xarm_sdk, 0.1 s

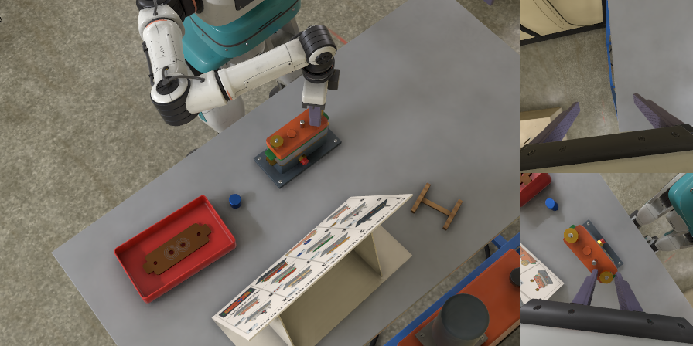R 438 -118 1043, 0 0 -100, -65 76 0, 41. L 493 453 1059, 0 0 -100, 0 -100 0, 128. Base. Camera 1082 -727 2562, -36 24 -90, 65 76 -6
right.set_servo_cartesian([438.2, -117.7, 1043.4, 179.8, 0.1, -139.6])
right.set_gripper_position(272)
left.set_servo_cartesian([493.3, 453.1, 1058.6, -180.0, 0.0, 0.1])
left.set_gripper_position(850)
base.move(0.0, 0.0, 0.0)

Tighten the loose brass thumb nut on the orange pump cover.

right.set_servo_cartesian([438.3, -117.9, 1043.5, 179.8, 0.0, -137.7])
left.set_servo_cartesian([493.4, 453.0, 1058.7, -180.0, 0.0, 0.1])
